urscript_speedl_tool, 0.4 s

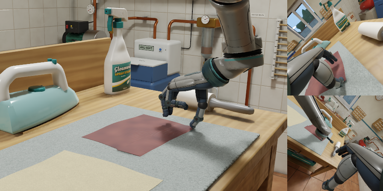R 399 78 764, 0 100 0, -78 0 62, 93, tips 15 -10 122, 21 103 119, 4 105 123, -13 105 119, -28 101 98. L 94 282 855, -17 98 10, 81 20 -55, 55, tips 15 -12 122, 24 -82 123, 6 -82 123, -9 -31 78, -19 -32 70. Camera 1197, 1 26 96, 100 -2 0

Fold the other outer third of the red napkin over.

speedl(in_tool([0.000, 0.000, 0.000, 0.00, 0.00, 0.00]), a=5) # right
rq_move(0) # right
set_thumb([0.000, 0.000, 0.000]) # right
set_index([0.000, 0.000, 0.000]) # right
set_middle([0.000, 0.000, 0.000]) # right
set_ring([0.000, 0.000, 0.000]) # right
set_little([0.000, 0.000, 0.000]) # right
speedl(in_tool([0.000, 0.003, 0.017, 0.00, 0.00, 0.00]), a=5) # left
rq_move(104) # left
set_thumb([0.000, 0.000, 0.000]) # left
set_index([0.000, 0.000, 0.000]) # left
set_middle([0.000, 0.000, 0.000]) # left
set_ring([0.000, 0.000, 0.000]) # left
set_little([0.000, 0.000, 0.000]) # left
